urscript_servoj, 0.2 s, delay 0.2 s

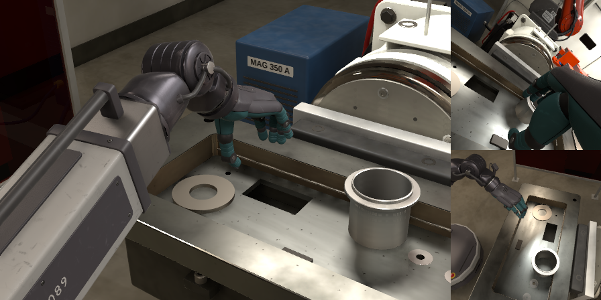R joints -10 104 46 -14 -60 18, 695 92 213, 17 -3 -99, 98 -9 17, 58, tips 15 14 122, 21 86 123, 4 88 123, -12 88 120, -28 89 104. Torso joints 558. Camera 14 -394 704, 68 53 -51, 60 -80 -4
servoj([-0.1810, 1.8214, 0.046, -0.2416, -1.0410, 0.3078])
rq_move(95)
set_thumb([0.015, 0.014, 0.122])
set_index([0.021, 0.086, 0.123])
set_middle([0.004, 0.088, 0.123])
set_ring([-0.012, 0.088, 0.120])
set_little([-0.028, 0.089, 0.104])
set_torso([0.558])

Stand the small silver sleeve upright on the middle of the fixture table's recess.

servoj([-0.0799, 1.7278, 0.083, -0.2909, -0.8131, 0.3401])
rq_move(81)
set_thumb([0.015, 0.008, 0.122])
set_index([0.021, 0.087, 0.123])
set_middle([0.004, 0.086, 0.123])
set_ring([-0.012, 0.087, 0.120])
set_little([-0.028, 0.087, 0.105])
